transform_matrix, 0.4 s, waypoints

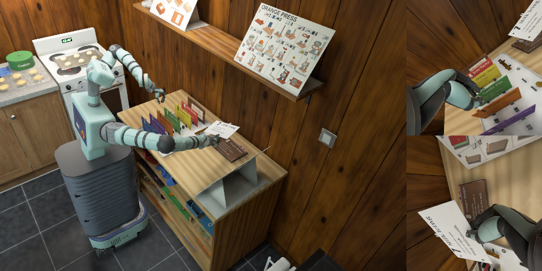R 656 -381 168, 84 54 3, 18 -22 -96, 0, tips 13 34 104, 18 42 105, 4 43 104. L 465 5 265, -3 -14 -99, -98 -17 5, 11, tips 13 -28 104, 18 -51 105, 4 -51 105. Base. Camera -251 -1481 1391, 44 62 -65, 83 -56 3
right matrix: 0.512 0.181 0.840 0.656 -0.810 -0.225 0.542 -0.381 0.287 -0.957 0.032 0.168; gripper: 0.000; thumb: 0.013 0.034 0.104; index: 0.018 0.042 0.105; middle: 0.004 0.043 0.104
left matrix: 0.177 -0.984 -0.026 0.465 -0.975 -0.171 -0.143 0.005 0.136 0.050 -0.989 0.265; gripper: 0.011; thumb: 0.013 -0.028 0.104; index: 0.018 -0.051 0.105; middle: 0.004 -0.051 0.105
base: 0.000 0.000 0.000

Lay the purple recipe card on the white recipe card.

right matrix: 0.415 -0.058 0.908 0.688 -0.895 -0.207 0.395 -0.417 0.165 -0.976 -0.138 0.116; thumb: 0.017 0.055 0.094; index: 0.016 0.028 0.098; middle: 0.004 0.037 0.101
left matrix: 0.073 -0.995 0.069 0.430 -0.982 -0.059 0.181 0.007 -0.176 -0.081 -0.981 0.217; thumb: 0.013 -0.027 0.105; index: 0.019 -0.052 0.106
